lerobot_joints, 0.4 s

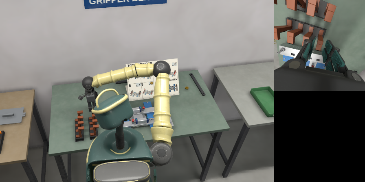R joints 119 11 75 107 115 75 -6, 566 180 147, 0 -1 -100, 100 9 0, 32. Torso joints 541. Base. Camera -804 12 1568, 73 -8 -68, -9 -100 2
{"j1.pos": 119.1, "j2.pos": 10.9, "j3.pos": 75.5, "j4.pos": 107.5, "j5.pos": 115.4, "j6.pos": 75.0, "j7.pos": -5.6, "grip.pos": 29, "t1.pos": 540.6, "forward.pos": 0.0, "left.pos": 0.0, "turn_left.pos": 0.0}

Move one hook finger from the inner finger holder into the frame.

{"j1.pos": 118.9, "j2.pos": 10.8, "j3.pos": 75.4, "j4.pos": 107.4, "j5.pos": 115.1, "j6.pos": 74.6, "j7.pos": -5.5, "grip.pos": 29, "t1.pos": 540.6, "forward.pos": 0.0, "left.pos": 0.0, "turn_left.pos": 0.0}
